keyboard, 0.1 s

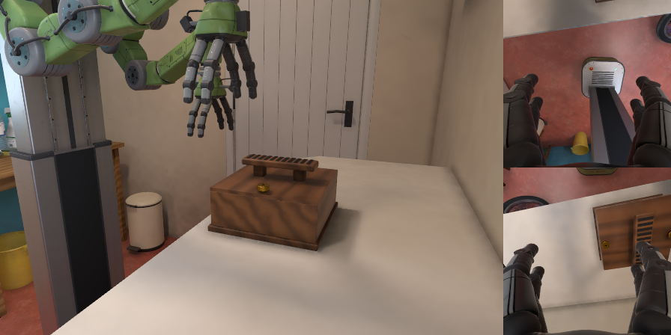R -51 37 648, 0 100 0, 51 0 86, 126, tips 18 -74 147, 18 74 147, -18 74 147, -18 -74 147. L -116 160 1025, 0 100 0, -51 0 -86, 126, tips 18 74 147, 18 -74 147, -18 -74 147, -18 74 147. Base. Camera 333, 0 26 97, 100 0 0

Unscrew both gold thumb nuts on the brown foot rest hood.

R> s1 L> s1 B 17 -8 1.7
